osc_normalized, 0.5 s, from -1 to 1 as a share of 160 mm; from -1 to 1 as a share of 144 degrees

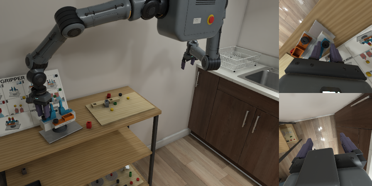R 350 -446 164, 24 -21 -95, -3 -98 21, 94. L 248 710 136, 0 0 -100, 78 62 0, 32. Base. Camera -788 855 775, 72 -52 -47, -57 -82 4

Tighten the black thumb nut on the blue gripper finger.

[0.000, 0.000, 0.000, 0.000, 0.000, 0.000, -1.00, 0.000, 0.000, 0.000, 0.001, 0.000, 0.439, 0.33, 0.000, 0.000, 0.000]
